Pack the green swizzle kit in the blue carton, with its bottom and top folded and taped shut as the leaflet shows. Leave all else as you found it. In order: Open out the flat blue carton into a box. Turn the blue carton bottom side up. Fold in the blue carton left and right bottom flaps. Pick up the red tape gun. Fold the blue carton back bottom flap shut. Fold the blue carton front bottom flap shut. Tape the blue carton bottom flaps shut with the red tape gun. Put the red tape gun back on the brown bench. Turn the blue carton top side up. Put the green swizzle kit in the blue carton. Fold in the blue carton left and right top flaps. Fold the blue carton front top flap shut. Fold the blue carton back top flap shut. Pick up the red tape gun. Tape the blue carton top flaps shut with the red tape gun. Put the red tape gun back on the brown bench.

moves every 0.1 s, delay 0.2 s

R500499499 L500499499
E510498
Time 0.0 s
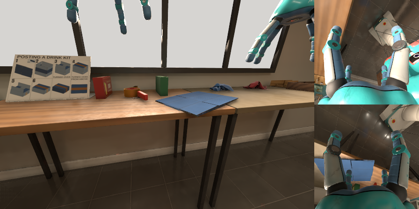C518 R577492318500600500400500509126t500427623i572500623m500572623r428500623e624469272 L479474310500600500600500492126t500573623i573500623m500427623r427500623e414450300 E505517

E536495
R500498499 E569490
E597485
E610483
E602484
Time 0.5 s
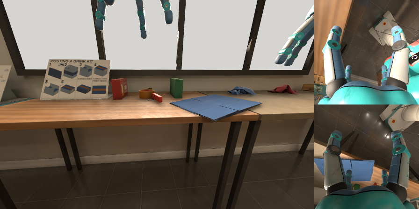C517 R592492304500600500403500526126t500427623i572500623m500572623r428500623e630470250 L494475312500600500597500474126t500573623i573500623m500427623r427500623e428451314 E515516

E575489
hold
hold
hold
hold
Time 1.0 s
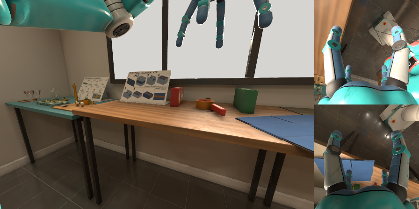C513 R616494259500600500423500564126t500427623i572500623m500572623r428500623e628471195 L530476308500600500577500436126t500573623i573500623m500427623r427500623e471453337 E539512

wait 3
R499498499 L499497499
R499495499e500496499 L499494499e500497500
R499490499 L499491499
R499487499e499486498 L499487499e499489499
R499484499e499482497 L499484499e499485498
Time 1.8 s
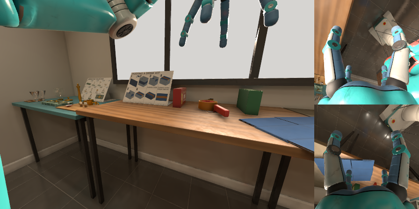C513 R616494257500600500424500565126t500427623i572500623m500572623r428500623e628472193 L531476307500600500576500435126t500573623i573500623m500427623r427500623e473453337 E540512

R500479499e498479498 L499480499e499482498
R499478499e498478499 L499478499e500481498
R499474500e498474499 L500474499e500477497
R499474500e498475499 L499474499e499477497
R499477499e498479499 L499477499e499480498
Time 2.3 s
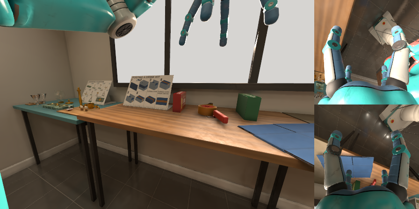C513 R616493258500600500424500565126t500427623i572500623m500572623r428500623e627471192 L531476308500600500576500435126t500573623i573500623m500427623r427500623e472454336 E540512

R499479499e499480499 L499479500e499481499
R500478499e499478499 L500478499e499479499
R500476500e499476498 L499476499e499478498
R499478499e499479499 L499478499e499480499
R499479499e499479499 L499479499e499480499
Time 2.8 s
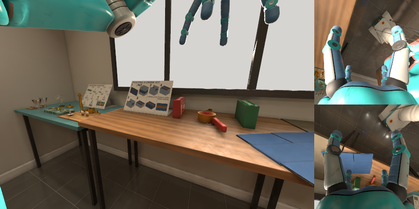C513 R616493258500600500424500565126t500427623i572500623m500572623r428500623e626470192 L532475308500600500576500435126t500573623i573500623m500427623r427500623e472454335 E540512

R500478499e499478499 L500478499e499479499
R500477499e499478499 L499478499e499479499
R499476499e499478499 L499477499e499479499
R499478500e499478500 L499477500e500479499
R499477500e499477499 L500476500e500478499
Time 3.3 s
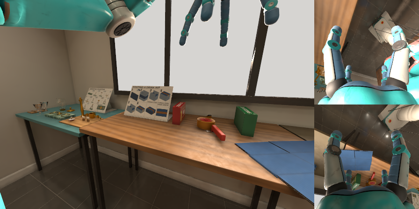C513 R617493258500600500424500565126t500427623i572500623m500572623r428500623e625469192 L531476308500600500576500435126t500573623i573500623m500427623r427500623e472454334 E540512

R499477499e499478499 L500477499e500478499
R499478499e499479499 L499479499e500480499
R499479499e499480500 L499479499e500481499
R500480499e500481499 L499480499e500482500
R500478499e500479499 L499478499e500480500
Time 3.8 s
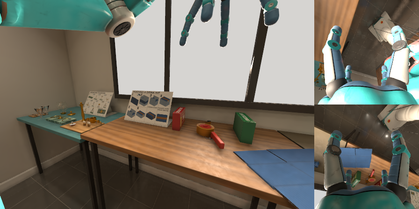C513 R617493258500600500424500565126t500427623i572500623m500572623r428500623e625468192 L532476308500600500576500435126t500573623i573500623m500427623r427500623e472453334 E540512

R499476499e500478500 L500477499e500478500
R499475500e499477500 L500476499e500478499
R499478500e499479500 L499478499e500480499
R499482499e500482499 L499481499e500483500
R499480499e500481499 L499480500e500482500
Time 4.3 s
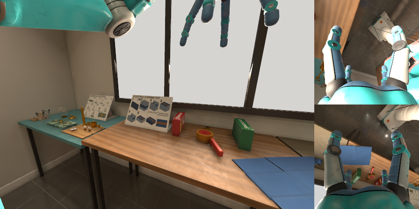C513 R617493258500600500424500565126t500427623i572500623m500572623r428500623e625468192 L532476308500600500576500435126t500573623i573500623m500427623r427500623e472453334 E540512

R500479499e500480499 L499480499e500481500
R499479499e500480499 L499479499e500481500
R499478499e500479500 L499477499e500480500
R499476499e500478500 L499476499e500479500
R500476499e500478500 L499476499e500478500
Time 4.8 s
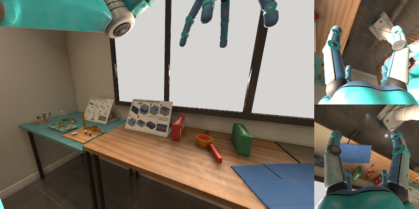C513 R617494258500600500424500565126t500427623i572500623m500572623r428500623e625467191 L532476308500600500576500435126t500573623i573500623m500427623r427500623e472453334 E540512

R499476499e500478500 L499477499e500478500
R499477499e500477499 L500477499e500478500
R499478499e500477499 L500478499e500479500
R500479499e500479499 L499479499e500480500
R499482499e500482499 L499482499e499483501
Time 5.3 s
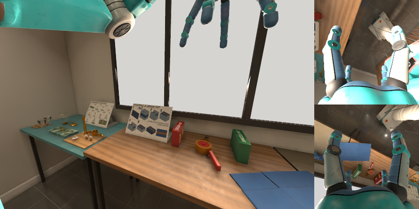C513 R617494258500600500424500565126t500427623i572500623m500572623r428500623e625467191 L532476308500600500576500435126t500573623i573500623m500427623r427500623e472454334 E540512

R499486499e500485499 L499486499e499486501
R499490499e500490499 L499490499e500491501
hold
hold
hold
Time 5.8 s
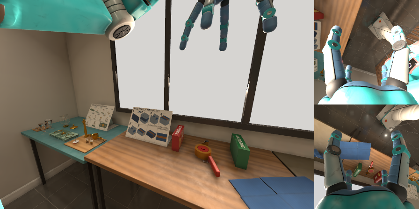C513 R617496258500600500424500565126t500427623i572500623m500572623r428500623e625468191 L532478308500600500576500435126t500573623i573500623m500427623r427500623e471455334 E540512

hold
L499497499
E491506
E466522
E432544
E402564
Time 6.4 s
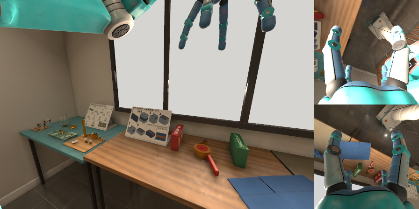C514 R616495260500600500423500563126t500427623i572500623m500572623r428500623e625468193 L530478309500600500577500437126t500573623i573500623m500427623r427500623e470454333 E539513

E385575
E386574
E405561
E439540
hold
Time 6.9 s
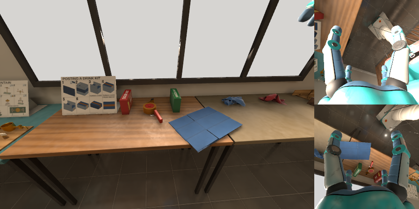C531 R589488309500600500402500521126t500427623i572500623m500572623r428500623e627461253 L490471313500600500598500479126t500573623i573500623m500427623r427500623e425447308 E512530

hold
hold
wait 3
E499499
E498486
E495460
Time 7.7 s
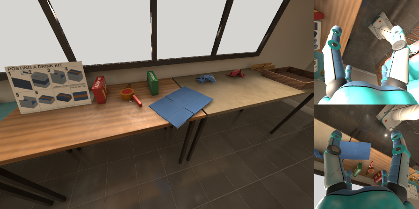C539 R569485327500600500400500500126t500427623i572500623m500572623r428500623e619457281 L472468310500600500600500500126t500573623i573500623m500427623r427500623e409444291 E500538

E491426
E486394
E483369
E482356
E482357
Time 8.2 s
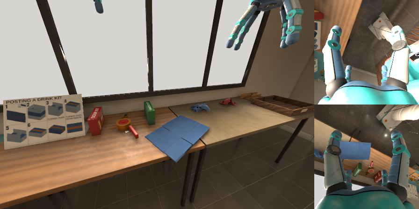C524 R566491327500600500400500497126t500427623i572500623m500572623r428500623e617463282 L470473308500600500600500503126t500573623i573500623m500427623r427500623e408450287 E498523

E484370
E487396
E491431
hold
hold
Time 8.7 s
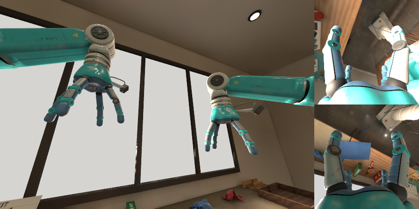C483 R558507335500600500401500490126t500427623i572500623m500572623r428500623e612479295 L463489309500600500599500511126t500573623i573500623m500427623r427500623e403466283 E493482

hold
hold
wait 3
E501508
E502529
E504560
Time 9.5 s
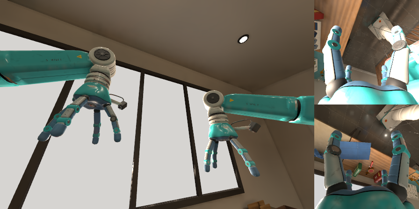C476 R557509338500600500401500488126t500427623i572500623m500572623r428500623e611481298 L462492310500600500599500512126t500573623i573500623m500427623r427500623e402468283 E492475

E506593
E508622
E510641
E511651
E510650
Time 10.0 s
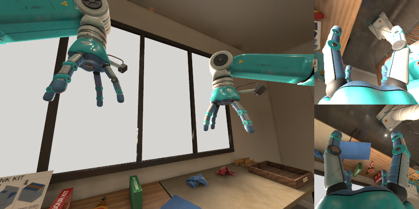C495 R558502333500600500401500490126t500427623i572500623m500572623r428500623e613475292 L464485306500600500599500510126t500573623i573500623m500427623r427500623e403462281 E493494

E509637
E508615
E506584
E503549
hold
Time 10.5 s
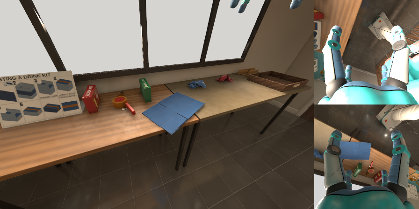C539 R563485331500600500400500493126t500427623i572500623m500572623r428500623e615457288 L467468308500600500600500507126t500573623i573500623m500427623r427500623e406444284 E496538

hold
hold
hold
hold
hold
B500500499
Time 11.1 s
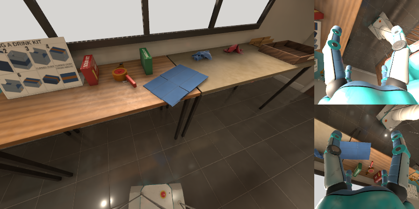C549 R563482332500600500400500494126t500427623i572500623m500572623r428500623e616454289 L467464310500600500600500506126t500573623i573500623m500427623r427500623e406441287 E497548

B500500494
R500498499 B500500485
B500500473
R502498498 B500499462
L502498498 B500498455
R501499499 B500496447
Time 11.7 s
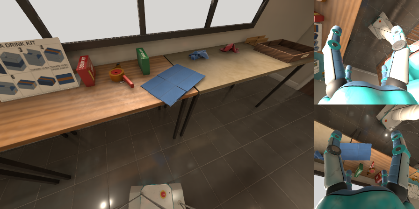C549 R563481332500600500400500494126t500427623i572500623m500572623r428500623e616454289 L467464310500600500600500506126t500573623i573500623m500427623r427500623e406441287 E497548

B500495440
B500493433
R501498498 L501499499 B501490428
B501488426
B501485426
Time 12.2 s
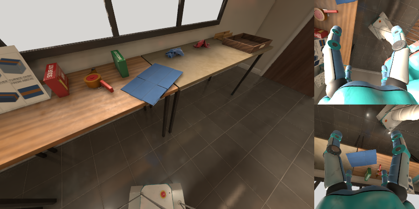C549 R564481332500600500400500494126t500427623i572500623m500572623r428500623e616454289 L468464310500600500600500506126t500573623i573500623m500427623r427500623e406441287 E497548

R500499500 B501483422
L500498499 B502480422
B503477427
B503474435
B502471444
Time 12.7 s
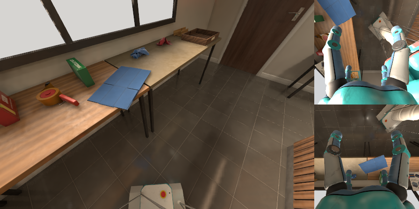C549 R564481332500600500400500494126t500427623i572500623m500572623r428500623e616454289 L468464310500600500600500506126t500573623i573500623m500427623r427500623e407441287 E497548

R498498500 B501469449
B501467452
B500464459
B500463468
B499461475
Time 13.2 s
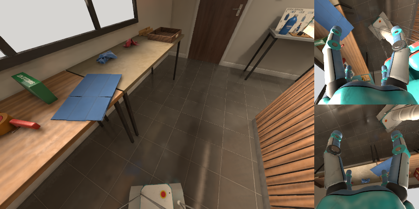C549 R564481332500600500400500494126t500427623i572500623m500572623r428500623e616454290 L468464310500600500600500506126t500573623i573500623m500427623r427500623e407441288 E497548

B499459486
L499498498 B498458495
B500458499
R499498498 B507458501
L501499499 B516457511
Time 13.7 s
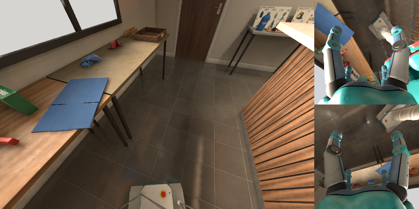C549 R564481332500600500400500494126t500427623i572500623m500572623r428500623e616454289 L468464310500600500600500506126t500573623i573500623m500427623r427500623e406441287 E497548

B524457519
B533458521
B541459521
R500498500 B548460521
B554461522
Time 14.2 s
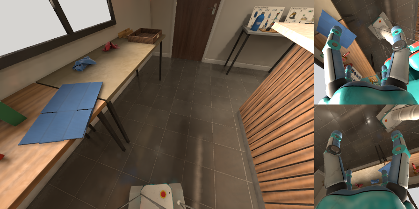C549 R564481333500600500400500494126t500427623i572500623m500572623r428500623e616454289 L468464310500600500600500506126t500573623i573500623m500427623r427500623e406441287 E497548

B559462523
B564463523
L499499501 B567464523
B568466523
B568467523
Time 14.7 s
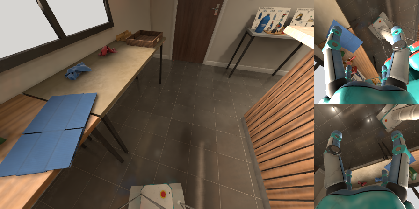C549 R564481333500600500400500494126t500427623i572500623m500572623r428500623e616454290 L468464310500600500600500506126t500573623i573500623m500427623r427500623e406441287 E497548

B566468523
B564469523
B560470523
B556471523
B549472523
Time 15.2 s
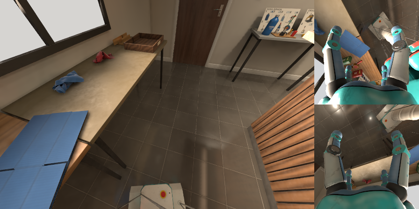C549 R564481333500600500400500494126t500427623i572500623m500572623r428500623e616454289 L468464310500600500600500506126t500573623i573500623m500427623r427500623e406441287 E497548

B541473524
B534473524
B525473524
B516474524
hold
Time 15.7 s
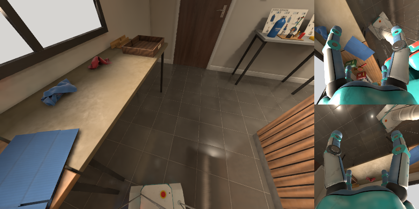C549 R564481333500600500400500494126t500427623i572500623m500572623r428500623e616454289 L468464310500600500600500506126t500573623i573500623m500427623r427500623e406441286 E497548

B500474527
B497475519
B497476518
L501499500 B497477522
B497478531
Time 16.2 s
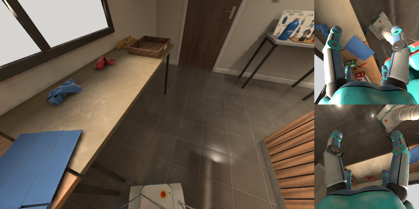C549 R564481332500600500400500494126t500427623i572500623m500572623r428500623e616454289 L468464310500600500600500506126t500573623i573500623m500427623r427500623e406441287 E497548

R498499499 B496479539
B496481543
B497483545
B497484553
R500499501 L500499501 B497486564
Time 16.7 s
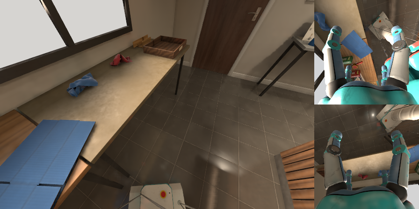C549 R563481333500600500400500494126t500427623i572500623m500572623r428500623e616454290 L467464310500600500600500506126t500573623i573500623m500427623r427500623e406441287 E497548

B497488568
L498498498 B498491569
R500498499 L500498498 B499493572
B499496578
R499499500 B499498583
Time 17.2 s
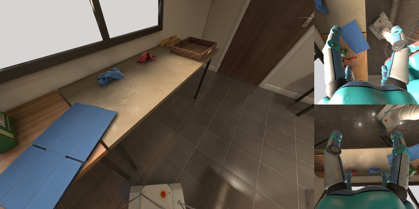C549 R563481333500600500400500494126t500427623i572500623m500572623r428500623e616454290 L467464310500600500600500506126t500573623i573500623m500427623r427500623e406441287 E497548

B500500584
R499498499 B501504583
B501507583
B502509583
B502512581
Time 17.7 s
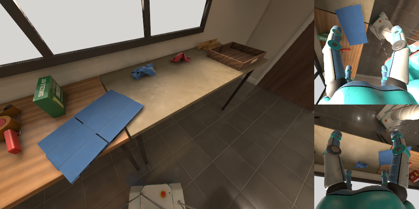C549 R563481333500600500400500494126t500427623i572500623m500572623r428500623e615454290 L467464310500600500600500506126t500573623i573500623m500427623r427500623e406441287 E497548

L498499500 B502515577
B502518572
B500521564
B498524556
B497526557
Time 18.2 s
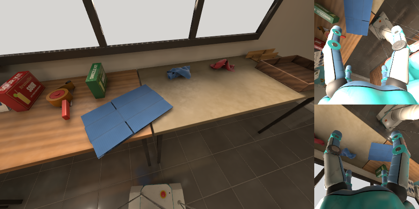C549 R563481333500600500400500494126t500427623i572500623m500572623r428500623e615454290 L467464310500600500600500506126t500573623i573500623m500427623r427500623e406441287 E497548

B497529556
B497531551
R499499500 B497533547
L501498499 B497535543
B498536538
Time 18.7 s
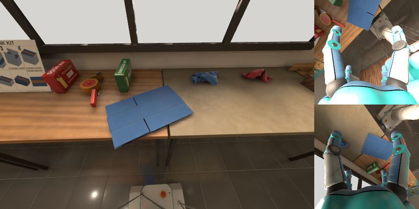C549 R563481333500600500400500494126t500427623i572500623m500572623r428500623e614454292 L467464310500600500600500506126t500573623i573500623m500427623r427500623e405441286 E497548

B499538535
B500539528
B501540520
R502498498
B510541508
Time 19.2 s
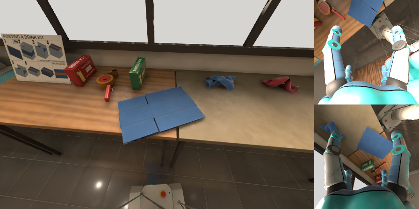C549 R563481333500600500400500494126t500427623i572500623m500572623r428500623e615454290 L467464310500600500600500506126t500573623i573500623m500427623r427500623e406441287 E497548

B525542506
L497500504 B540541486
R500503510 B544539476
L505501507 B538538476
R503497494 B526538476
